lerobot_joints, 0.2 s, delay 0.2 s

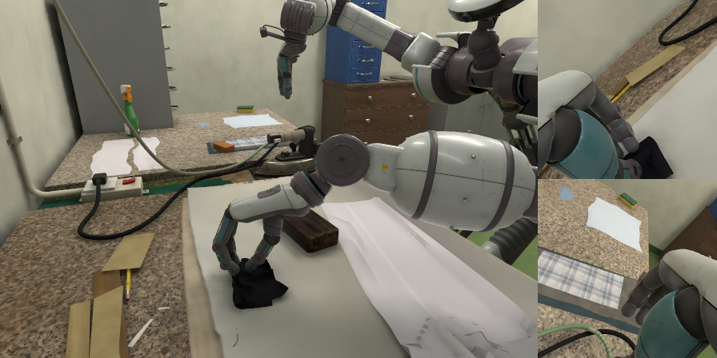R joints 166 46 -120 111 -78 116 -23, 647 -306 233, -1 1 -100, -23 -97 -1, 52, tips 22 21 153, 30 94 154, 6 94 154. L joints 103 52 -66 89 52 -49 26, 947 310 28, 26 1 -96, -94 25 -25, 9, tips 21 -42 153, 30 -72 154, 6 -73 155. Torso joints 286. Camera 1053 833 402, -27 -89 -37, -96 29 -2
{"right_j1.pos": 165.8, "right_j2.pos": 46.2, "right_j3.pos": -120.4, "right_j4.pos": 111.2, "right_j5.pos": -78.1, "right_j6.pos": 115.7, "right_j7.pos": -23.1, "right_grip.pos": 44, "right_thumb_x.pos": 21.6, "right_thumb_y.pos": 21.4, "right_thumb_z.pos": 153.4, "right_index_x.pos": 29.8, "right_index_y.pos": 94.1, "right_index_z.pos": 154.5, "right_middle_x.pos": 5.7, "right_middle_y.pos": 94.4, "right_middle_z.pos": 154.3, "left_j1.pos": 103.0, "left_j2.pos": 52.1, "left_j3.pos": -65.9, "left_j4.pos": 88.9, "left_j5.pos": 51.7, "left_j6.pos": -48.6, "left_j7.pos": 25.7, "left_grip.pos": 8, "left_thumb_x.pos": 21.5, "left_thumb_y.pos": -42.5, "left_thumb_z.pos": 153.1, "left_index_x.pos": 29.9, "left_index_y.pos": -72.2, "left_index_z.pos": 154.4, "left_middle_x.pos": 5.7, "left_middle_y.pos": -72.6, "left_middle_z.pos": 154.6, "t1.pos": 286.4}

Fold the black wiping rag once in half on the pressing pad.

{"right_j1.pos": 165.8, "right_j2.pos": 46.2, "right_j3.pos": -120.4, "right_j4.pos": 111.2, "right_j5.pos": -78.2, "right_j6.pos": 115.7, "right_j7.pos": -23.1, "right_grip.pos": 44, "right_thumb_x.pos": 21.7, "right_thumb_y.pos": 21.1, "right_thumb_z.pos": 153.4, "right_index_x.pos": 29.4, "right_index_y.pos": 94.7, "right_index_z.pos": 155.1, "right_middle_x.pos": 5.7, "right_middle_y.pos": 95.1, "right_middle_z.pos": 154.3, "left_j1.pos": 102.6, "left_j2.pos": 53.0, "left_j3.pos": -65.7, "left_j4.pos": 89.1, "left_j5.pos": 56.0, "left_j6.pos": -46.9, "left_j7.pos": 21.9, "left_grip.pos": 3, "left_thumb_x.pos": 21.6, "left_thumb_y.pos": -47.1, "left_thumb_z.pos": 152.3, "left_index_x.pos": 29.9, "left_index_y.pos": -68.9, "left_index_z.pos": 154.2, "left_middle_x.pos": 5.7, "left_middle_y.pos": -71.1, "left_middle_z.pos": 154.6, "t1.pos": 286.4}
